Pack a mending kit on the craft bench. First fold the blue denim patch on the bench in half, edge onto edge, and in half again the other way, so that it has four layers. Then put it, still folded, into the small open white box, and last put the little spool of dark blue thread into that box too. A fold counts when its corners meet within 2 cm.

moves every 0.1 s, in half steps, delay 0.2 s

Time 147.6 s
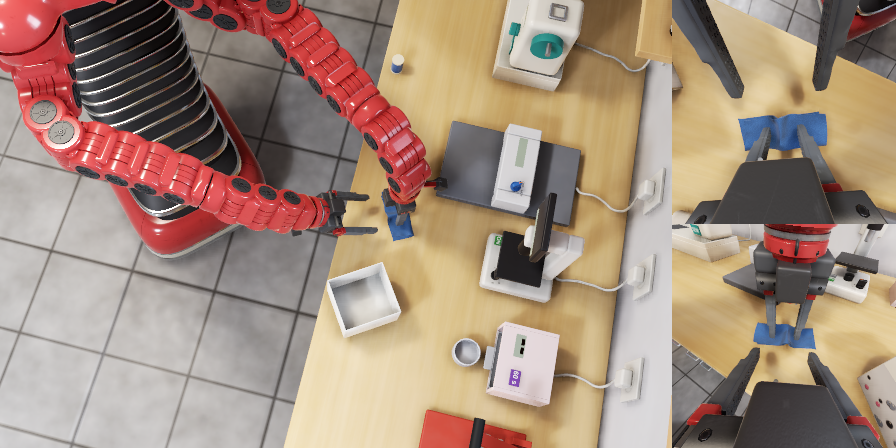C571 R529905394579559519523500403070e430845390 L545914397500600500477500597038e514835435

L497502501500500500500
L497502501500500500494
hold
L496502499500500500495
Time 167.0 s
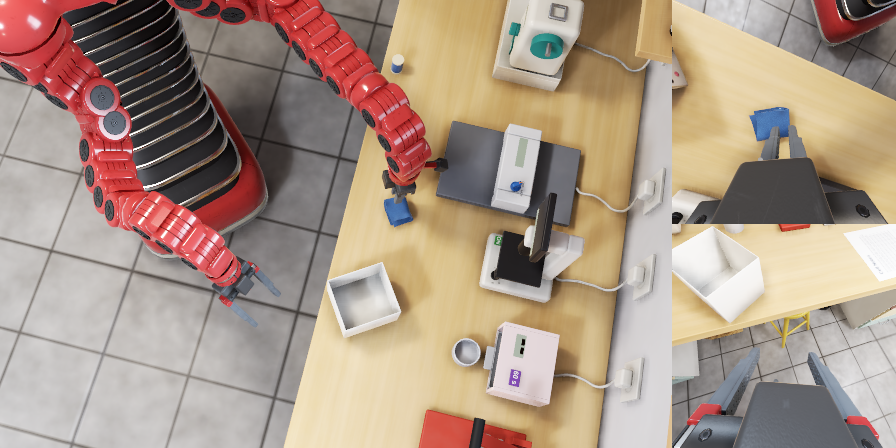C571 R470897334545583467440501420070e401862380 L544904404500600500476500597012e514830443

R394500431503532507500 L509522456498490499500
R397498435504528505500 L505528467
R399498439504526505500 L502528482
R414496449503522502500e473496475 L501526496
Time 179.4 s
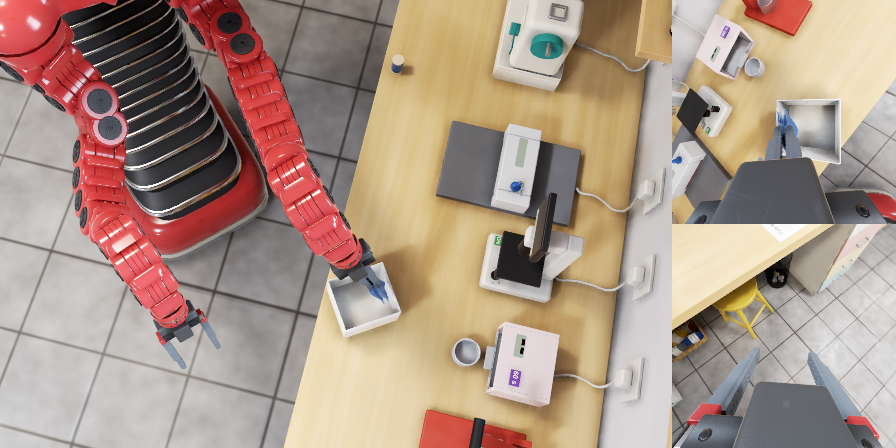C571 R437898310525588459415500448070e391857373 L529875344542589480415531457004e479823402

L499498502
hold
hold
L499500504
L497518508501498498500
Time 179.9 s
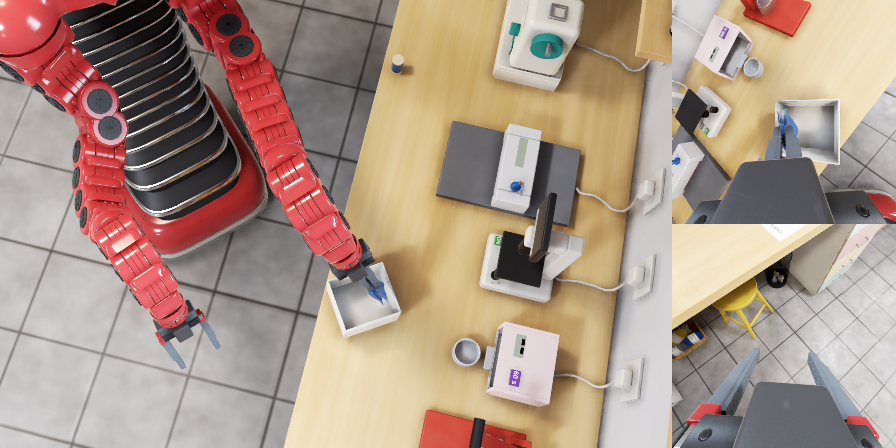C571 R437898310525588459415500448070e391858373 L528876343542589480415531458004e479825401

R499496502 L497540512502498494500
L492568519505496489500
L491582521506496487500
L494584520506496487500
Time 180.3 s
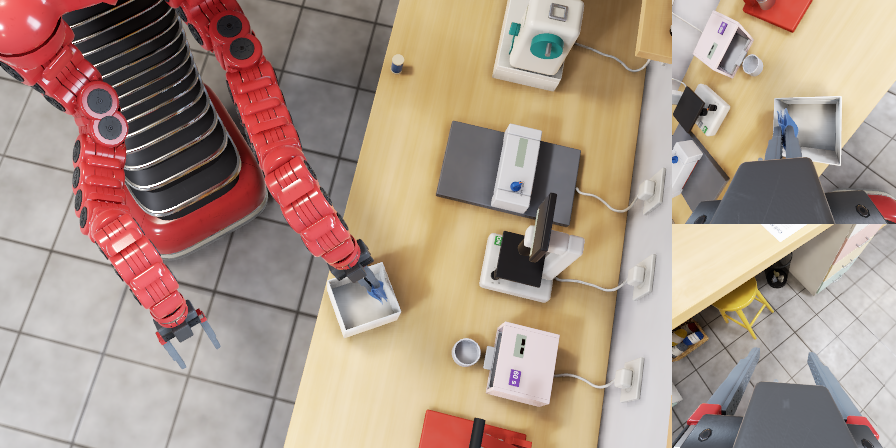C571 R437897310525588459415500448070e391857373 L528880345543588481416532457004e478828401

L498578513504496491500
L495568504501498491500
L489556495
L479548489498500499500
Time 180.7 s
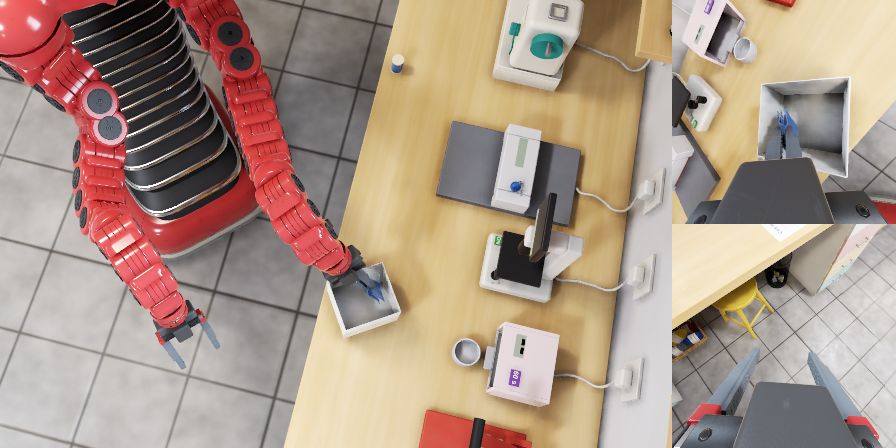C571 R437897310525588459415500448070e391857373 L527895347550586485419539456004e473844402

L474540485498502506500
L473532480494506513500
L476530482492508519500
L481532485490510527500
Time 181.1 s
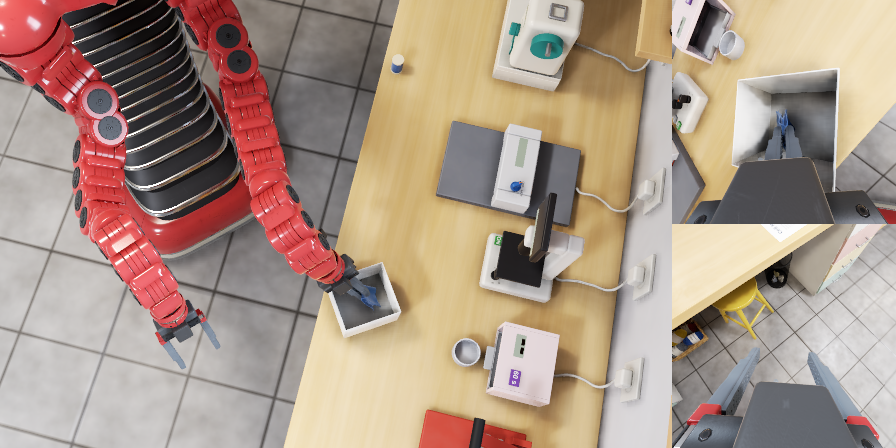C571 R437897310525588459415500448070e391857373 L525903345550585485419540456004e470850401

L486530489489512531500
L491522492490510530500
L493514496492508523500
hold
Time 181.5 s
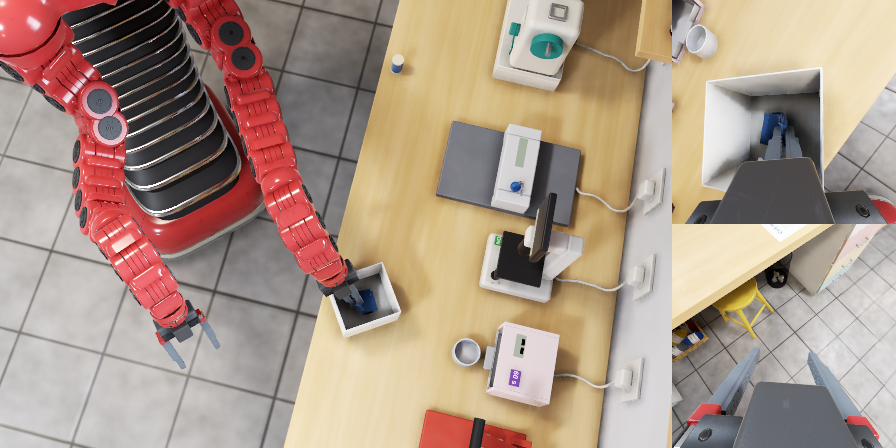C571 R437897310525588459415500448070e391857373 L521909342538590479413527459004e475849402

hold
L499498502499502502500
hold
hold
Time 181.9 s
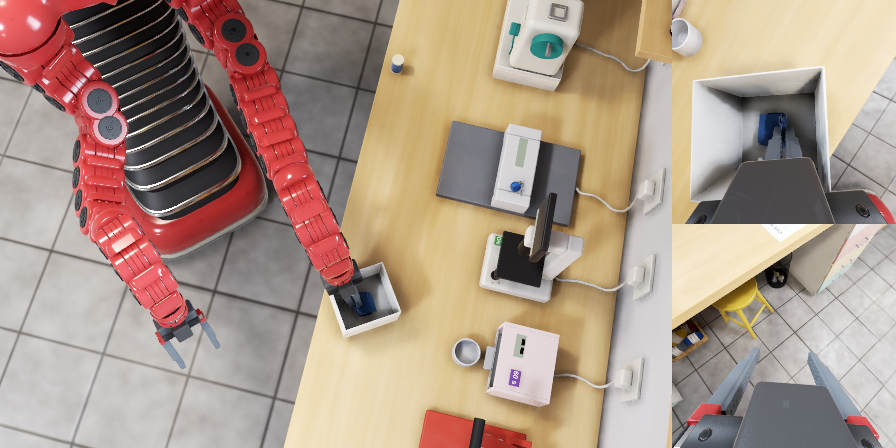C571 R437897310525588459415500448070e391857373 L520911341528593474409516462004e480848404

L500498500500500500511
L502496501
L501482503
L498464506497500501500
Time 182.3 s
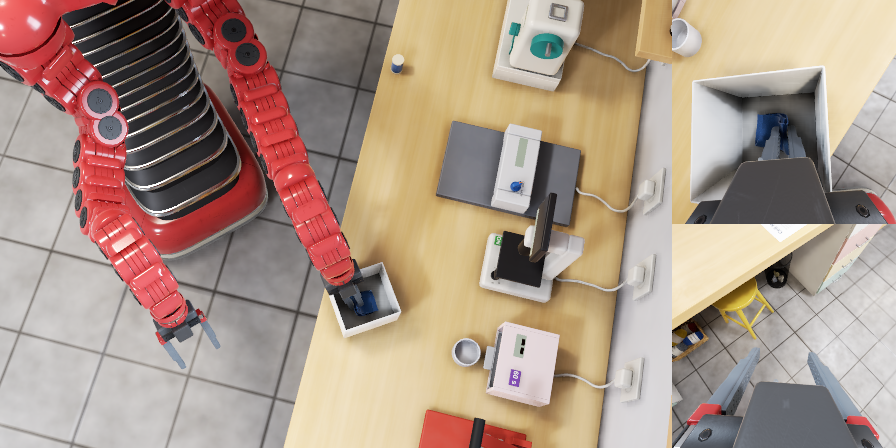C571 R437897310525588459415500448070e391857373 L520911341527593474409516462015e481848404

L497448508497502501500
L500438507498502503500
L505422508499504504500
L508410505499504509525
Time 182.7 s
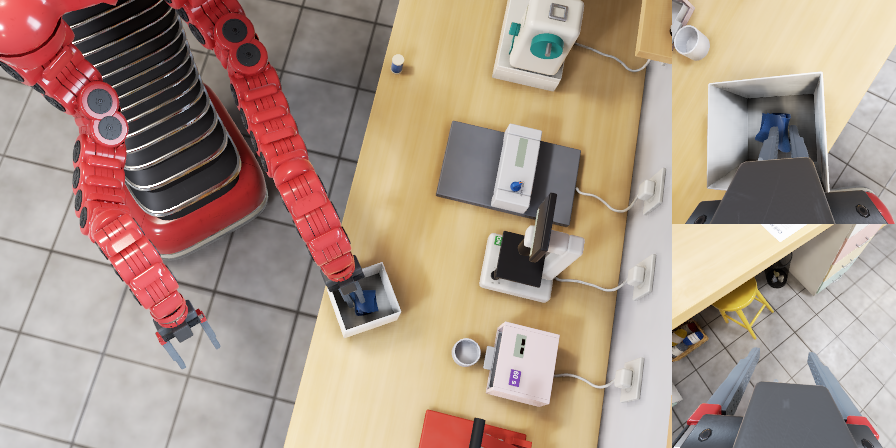C571 R437897310525588459415500448070e391857373 L520905342527592473409515462015e481847405

L512404503498504511500
L513408502496504514500
L513424499497504512500
L510440499496504509500
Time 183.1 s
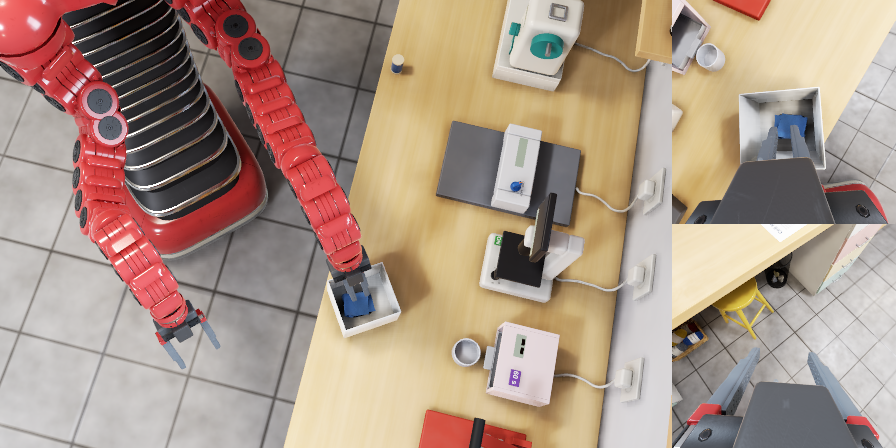C571 R437897310525588459415500448070e391857373 L522892342523593471407511464018e485837406

L504464501498502506500
hold
hold
hold
